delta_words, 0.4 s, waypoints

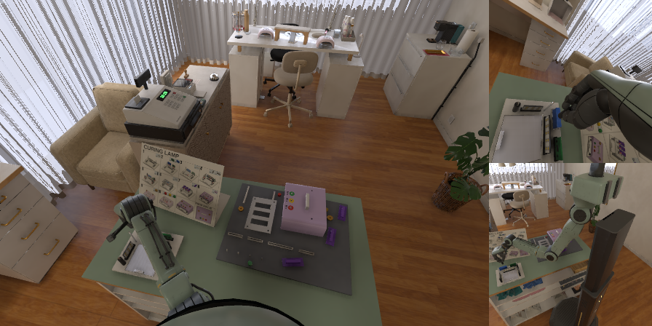R -421 815 463, -1 100 4, -74 -3 67, 4, tips 19 43 148, 31 64 150, 8 68 150, -13 52 67. Base. Camera 990, 0 72 70, 100 0 0

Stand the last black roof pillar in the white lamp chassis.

R left 46 down 11 away 6 close 4t504517494i498491497m499491496r500500500 B500500500
